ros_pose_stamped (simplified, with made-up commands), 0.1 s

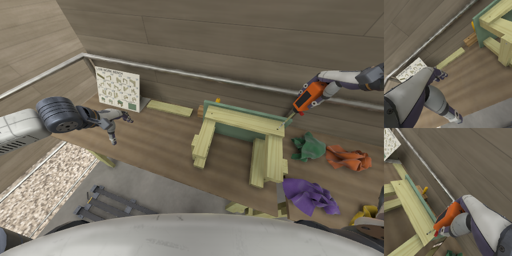R 494 -417 486, 14 9 -99, 97 18 15, 37, tips 15 19 128, 21 71 128, 2 70 130, -10 43 56, -22 42 51. L 450 291 354, 0 0 -100, -97 25 0, 96, tips 15 12 123, 21 -106 124, 4 -107 125, -13 -107 121, -28 -104 102. Base. Head 0 52. Camera 126 0 786, 62 0 -79, 0 -100 0
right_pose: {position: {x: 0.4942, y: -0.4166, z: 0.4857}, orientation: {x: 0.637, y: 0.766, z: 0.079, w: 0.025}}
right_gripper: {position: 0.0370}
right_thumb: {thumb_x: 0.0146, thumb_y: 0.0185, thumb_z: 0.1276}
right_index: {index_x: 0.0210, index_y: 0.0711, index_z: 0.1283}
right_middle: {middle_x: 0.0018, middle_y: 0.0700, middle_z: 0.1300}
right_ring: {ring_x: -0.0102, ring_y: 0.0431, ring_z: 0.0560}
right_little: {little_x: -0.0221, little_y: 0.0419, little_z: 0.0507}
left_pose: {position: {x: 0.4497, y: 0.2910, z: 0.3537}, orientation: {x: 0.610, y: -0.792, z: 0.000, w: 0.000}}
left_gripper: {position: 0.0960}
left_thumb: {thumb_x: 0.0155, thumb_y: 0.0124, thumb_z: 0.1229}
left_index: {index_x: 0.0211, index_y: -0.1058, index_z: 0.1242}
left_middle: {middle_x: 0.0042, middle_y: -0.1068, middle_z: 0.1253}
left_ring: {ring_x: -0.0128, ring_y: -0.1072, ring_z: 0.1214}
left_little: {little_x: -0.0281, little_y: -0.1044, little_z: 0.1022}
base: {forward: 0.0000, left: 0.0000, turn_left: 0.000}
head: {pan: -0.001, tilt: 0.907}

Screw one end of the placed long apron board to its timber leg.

right_pose: {position: {x: 0.4952, y: -0.4167, z: 0.4777}, orientation: {x: 0.637, y: 0.766, z: 0.079, w: 0.026}}
right_gripper: {position: 0.0220}
right_thumb: {thumb_x: 0.0148, thumb_y: 0.0357, thumb_z: 0.1251}
right_index: {index_x: 0.0212, index_y: 0.0625, index_z: 0.1265}
right_middle: {middle_x: 0.0028, middle_y: 0.0601, middle_z: 0.1268}
right_ring: {ring_x: -0.0104, ring_y: 0.0434, ring_z: 0.0559}
right_little: {little_x: -0.0214, little_y: 0.0412, little_z: 0.0509}
left_pose: {position: {x: 0.4492, y: 0.2913, z: 0.3538}, orientation: {x: 0.610, y: -0.792, z: 0.000, w: 0.000}}
left_gripper: {position: 0.0954}
left_thumb: {thumb_x: 0.0150, thumb_y: 0.0130, thumb_z: 0.1222}
left_index: {index_x: 0.0210, index_y: -0.1059, index_z: 0.1241}
left_middle: {middle_x: 0.0041, middle_y: -0.1071, middle_z: 0.1250}
left_little: {little_x: -0.0280, little_y: -0.1047, little_z: 0.1019}
base: {forward: 0.0001, left: 0.0002, turn_left: 0.000}
head: {pan: -0.003, tilt: 0.907}
